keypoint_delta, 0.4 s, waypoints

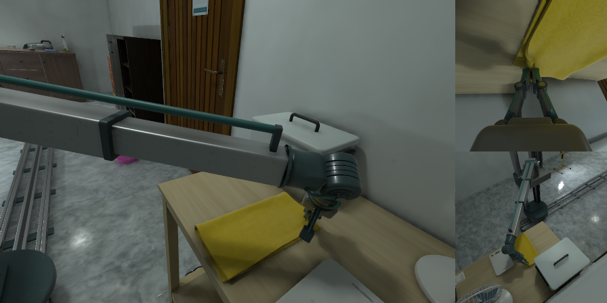R 268 394 421, 19 86 47, -86 -8 51, 4. Camera 1163, 4 46 89, 100 -9 0

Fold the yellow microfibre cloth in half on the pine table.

R502510495498496507506496502
